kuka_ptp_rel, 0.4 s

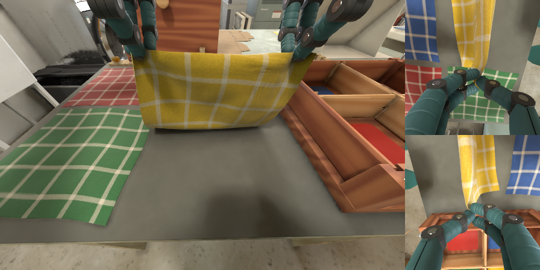R joints 111 61 -93 121 -79 73 -101, 380 -122 170, 0 0 -100, 100 2 0, 0, tips 0 -5 145, 12 5 146, -12 7 147. L joints 107 53 -86 116 -81 78 -95, 386 79 171, 0 0 -100, -100 -2 0, 0, tips 0 13 143, 12 2 144, -12 3 144. Torso joints 471. Base. Head 0 48. Camera 186 0 220, 67 0 -74, 0 -100 0

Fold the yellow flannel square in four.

R: PTP_REL {A1 -1.59, A2 0.06, A3 -1.47, A4 5.71, A5 -4.37, A6 -2.39, A7 5.76}
L: PTP_REL {A1 -1.65, A2 -0.18, A3 -1.19, A4 5.45, A5 -3.67, A6 -1.96, A7 5.52}
SET_torso({t1 -0.8})
